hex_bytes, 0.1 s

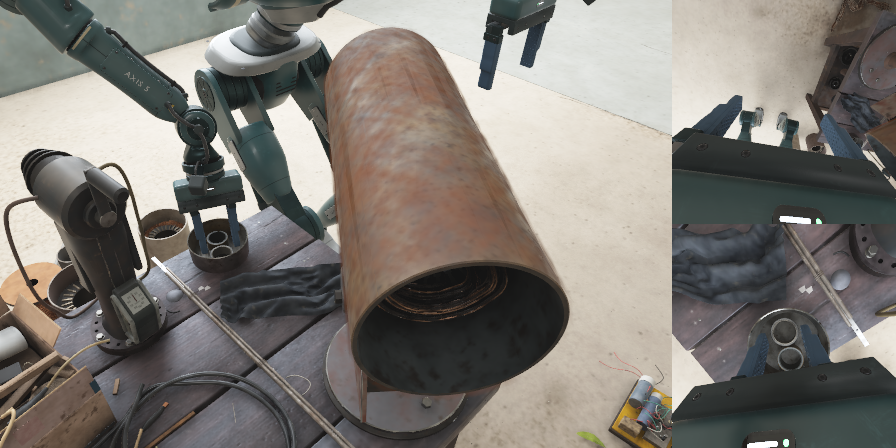R -196 627 669, 12 94 -32, -94 0 -35, 46. L 277 344 775, 0 100 0, -73 0 -69, 110. Camera 668, 1 66 76, 100 -2 0

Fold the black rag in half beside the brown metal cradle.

81580278A800800800959800800800800800800000
